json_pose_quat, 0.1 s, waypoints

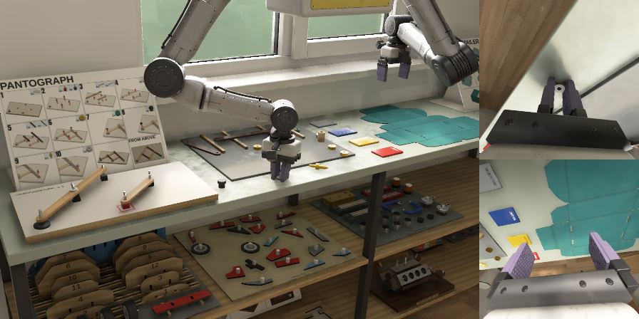R 165 -446 189, 0 0 -100, 0 -100 0, 94. L -41 159 12, 0 0 -100, 87 50 0, 17. Base. Camera -1130 929 600, 80 -47 -38, -50 -87 2
{"right": {"position": [0.165, -0.446, 0.189], "rotation": [0.001, -1.000, -0.001, 0.001], "gripper": 0.094}, "left": {"position": [-0.041, 0.159, 0.012], "rotation": [0.001, -0.499, -0.866, 0.000], "gripper": 0.017}, "base": [0.000, 0.000, 0.000]}

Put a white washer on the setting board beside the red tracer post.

{"right": {"position": [0.165, -0.447, 0.189], "rotation": [0.000, -1.000, 0.000, 0.000]}, "left": {"position": [-0.043, 0.158, 0.012], "rotation": [0.000, -0.500, -0.866, 0.000], "gripper": 0.000}}
